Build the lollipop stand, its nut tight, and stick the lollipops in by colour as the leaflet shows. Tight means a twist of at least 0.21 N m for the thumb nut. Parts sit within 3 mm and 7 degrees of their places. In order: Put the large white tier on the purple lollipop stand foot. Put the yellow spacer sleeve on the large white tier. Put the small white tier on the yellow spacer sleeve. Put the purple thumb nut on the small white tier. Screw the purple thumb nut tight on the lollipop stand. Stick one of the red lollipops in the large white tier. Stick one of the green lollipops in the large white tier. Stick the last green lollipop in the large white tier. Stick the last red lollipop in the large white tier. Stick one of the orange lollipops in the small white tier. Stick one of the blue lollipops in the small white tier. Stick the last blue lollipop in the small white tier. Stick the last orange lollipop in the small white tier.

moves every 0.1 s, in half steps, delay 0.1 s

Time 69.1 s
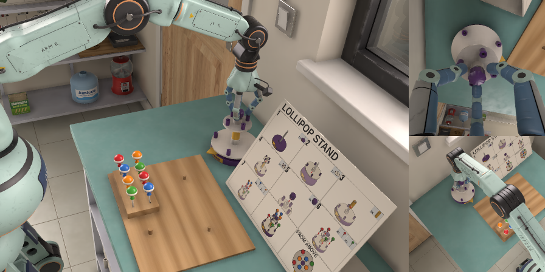C538 R537685527500600500402500480034t500475646i522512646m478513646e460597495

R500500500500526500500t500502502
R500500500500556500500t500502500i496499499m504498499
R500504500500586500500t500511494i484491491m515490491
R500504500500602500500t500519489i475486483m524485483
R500502500500604500500i475487484m524485484
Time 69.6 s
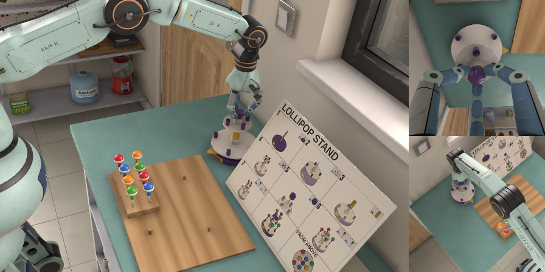C538 R536685527500600500405500531024t500480645i518509645m483510645e460597495

R500502500500604500500m523486485
R500504500500604500500
R500504500500604500500
R500506500500606500500i475489485
R500504500500604500500
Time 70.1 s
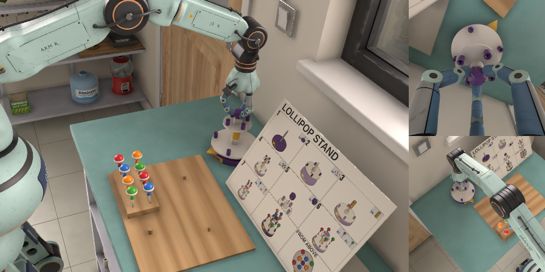C538 R536686527500600500474500597023t500481645i517509644m483510644e460597495

R500504500500606500500
R500504500500604500500
R500504500500604502500
R500504500500604502500
R500504500500604500500
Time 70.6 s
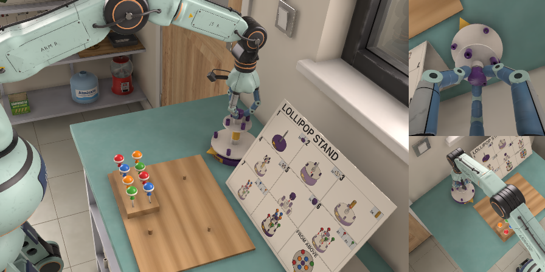C538 R536686527500600500567500574023t500481644i517509644m483510644e460597495

R500504500498606500500
R500504500498606500500
R500504500500604500500
R500504500500604500500
R500504500500604500500
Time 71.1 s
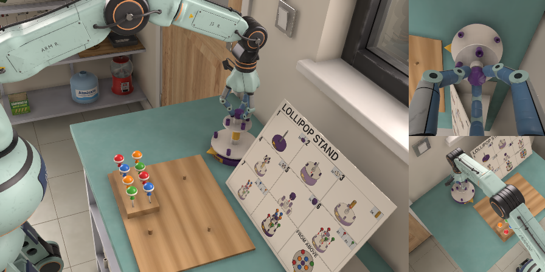C538 R536686527500600500599500484023t500481644i517509644m483510644e460597496

R500504500500604500500
R500506500500604500500
R500504500500604500500
R500504500500604500500
R500504500500604500500i475490484m524487485
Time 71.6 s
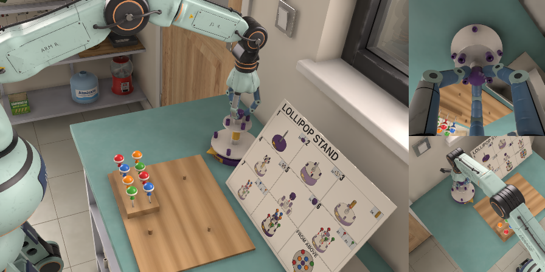C538 R537686527500600500541500409023t500481644i517509644m483510644e460597495

R500504500500604500500
R500504500500604500500
R498504500500606500500
R498504500500606500500
R500504500498602500500
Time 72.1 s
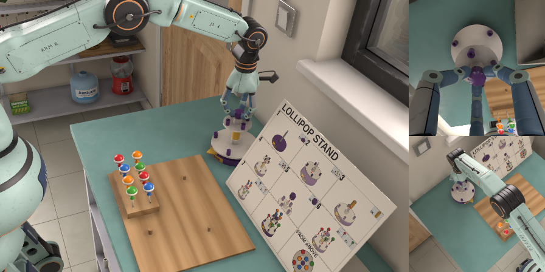C538 R537686527500600500446500416022t500481644i517509644m483510644e460597495

R500504500498576500500
R498504500500534500500
hold
hold
R500502502500496500500t500512494i482493490m518491490
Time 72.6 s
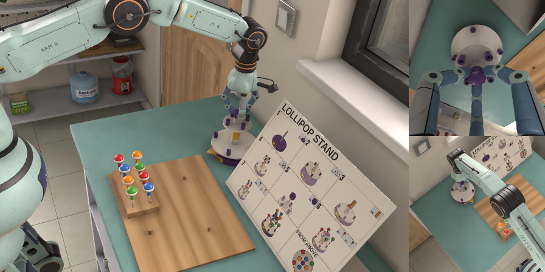C538 R537686527500600500415500448022t500481644i517509644m483510644e460597495

R500498502500490500500t500503499i494498498m506497498
R500498502500484502500t500499500i501500500m499500500
R500498500500472500500t500497500i503501500m498501500
R500500500500440500500t500496500i503501500m497502500
R500500500500408500500
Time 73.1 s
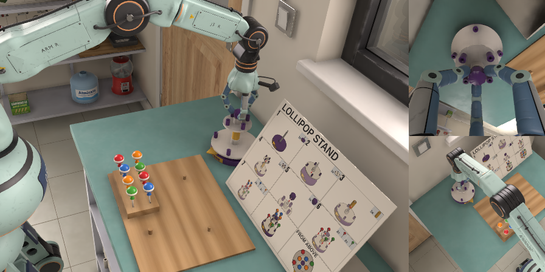C538 R537686527500600500426500433028t500478645i519511645m480510645e460597495

R500502500500394500500
R500500500500392500500t500497501i502502501m498502501
R500500500500392500500t500496501i503502501m497502501
R500500500500390500500i503502501m497502501
R500500500500390500500t500498501i503502501
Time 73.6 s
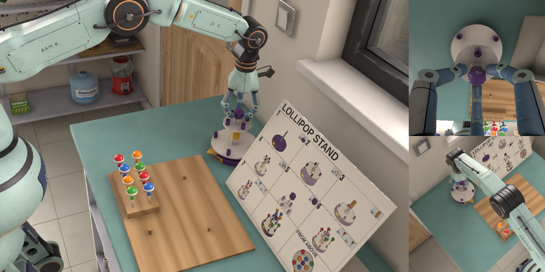C538 R537686527500600500517500401037t500473646i523513646m477513646e460597496

R500500500500390502500t500498501i502501501
R500500500500392502500
R500502500500392500500
R500500500500390500500
R500500500500392500500
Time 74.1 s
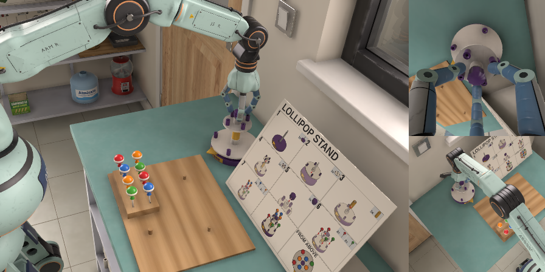C538 R537686527500600500594500465041t500471647i525514647m476514646e460597496

R500500500500390502500
R500500500500390502500
R500500500500390500500
R500500500500392500500
R500500500500392500500
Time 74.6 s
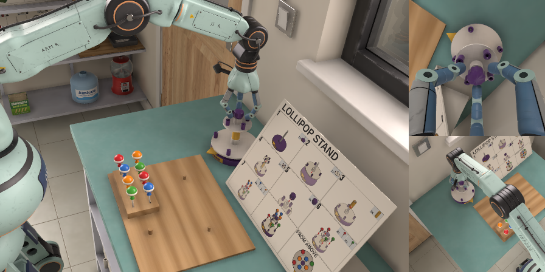C538 R537686527500600500578500563041t500471647i525514647m476514646e460597496

R500502500500392500500
R500500500500392500500
R500500500500390502500
R500500500500392502500
R500500500500390500500
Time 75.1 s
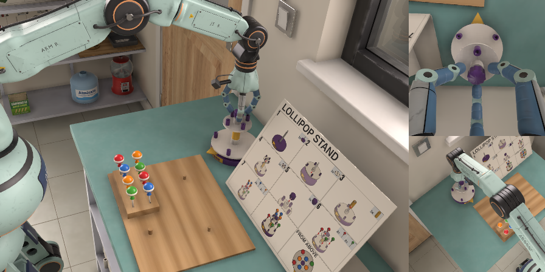C538 R537686527499600500485500599041t500471647i525514647m476514646e460598496

R500498500500392500500
R500500500500392500500
R500502500500392500500
R500500500500392500500
R500500500502390500500
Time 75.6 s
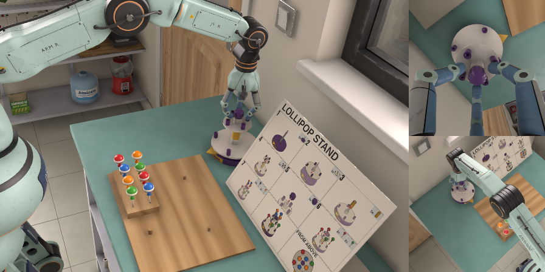C538 R537686527500600500408500538041t500471647i525514647m476514646e460597496

R500500500502398500500
R500500500500438500500
R500500500500478500500
hold
hold
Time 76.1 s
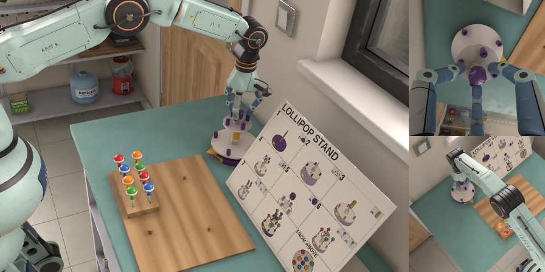C538 R537686527500600500402500479041t500471647i525514647m476514646e460597495

Rt500506500i495497500m504498501
R498498498500502500500t500504499i496498499m502499500
R498496498500506500500t500513495i484491493m515491493
R500498498500512500500t500505500i496498500m504497500
R500500500500524500500t500499502i502501502
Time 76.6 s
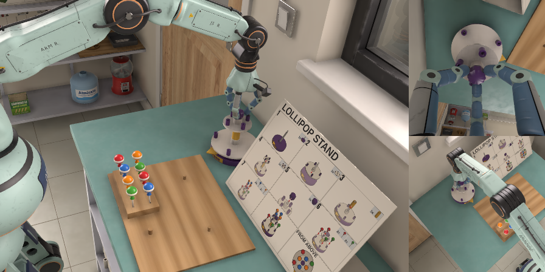C538 R536685527500600500401500484025t500479645i518510645m482511645e460596495

R500500500498558500500t500506497i491495496m509494496
R500504500498588500500t500517491i478487486m522487486
R500506500500602500500t500521488i473485482m526484481
R500508500500604500500t500523487i470484478m529482478
R500508500500604500500t500524486i469484477m530481477
